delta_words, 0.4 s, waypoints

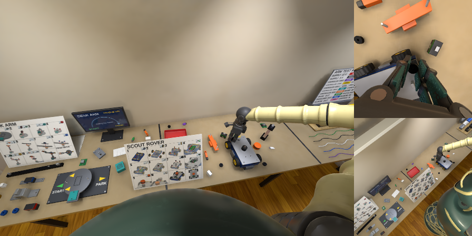R 382 804 553, 0 100 0, 45 0 89, 21. Base. Camera 1668, 0 74 68, 100 0 0

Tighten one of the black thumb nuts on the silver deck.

R down 1 near 1 ccw 6 open 14 B500500500
